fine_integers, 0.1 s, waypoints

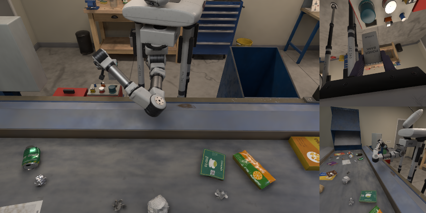R 353 -257 1118, -66 -20 -73, 28 -96 0, 44. Base. Camera 1294 300 1756, -72 -19 -67, -26 96 1
35308,-25706,111791,27942,4050,-11144,4354,0,0,0

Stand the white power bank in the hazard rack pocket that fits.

32789,-27593,104996,28036,3787,-11328,3380,-25,0,3
